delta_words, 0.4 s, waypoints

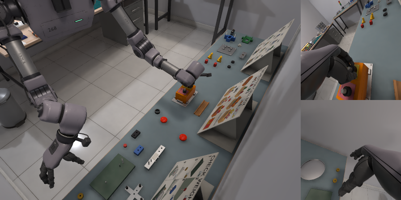R -311 681 298, 6 99 -9, -76 -2 -65, 96, tips 15 -12 123, 26 105 124, 5 106 125, -16 106 122, -40 102 103. L 223 833 905, 1 100 0, 4 0 -100, 23, tips 15 -29 124, 22 -65 125, 5 -68 125, -11 -40 62, -27 -37 56. Base. Camera 1720, -2 73 68, 100 2 0

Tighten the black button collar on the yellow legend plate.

R right 0 L left 1 down 1 cw 34 close 15t501483495i499511497m500509497r500499496l500499497
